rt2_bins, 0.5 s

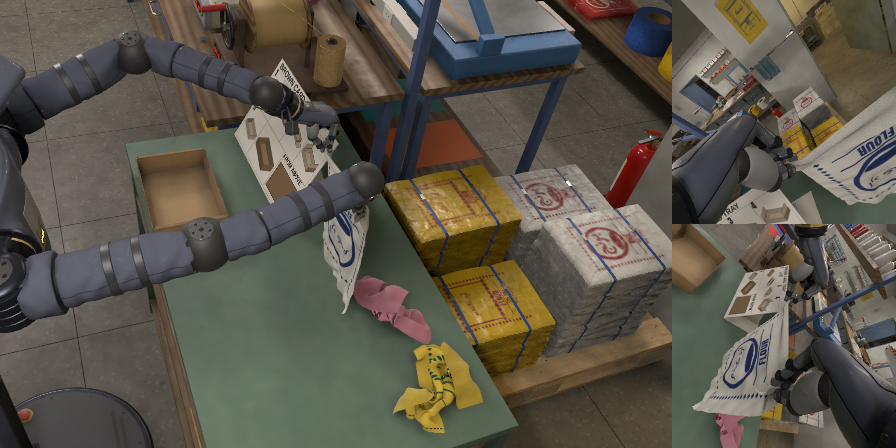R 761 -115 1238, 25 0 -97, 24 97 6, 0, tips 13 36 124, 24 48 125, 6 50 127, -10 43 56, -22 42 51. L 770 102 1235, 26 0 -97, -97 1 -26, 0, tips 15 -36 124, 24 -48 125, 5 -40 121, -10 -43 56, -22 -42 51. Base. Camera 226 -1037 2270, 33 62 -72, 93 -36 11

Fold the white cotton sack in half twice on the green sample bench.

0 129 127 94 134 127 105 254 128 128 128 128 128 128 128 128 128 128 128 128 128 128 128 122 128 96 127 128 129 255 128 128 128 128 128 128 128 128 128 128 128 128 128 128 128 128 128 128
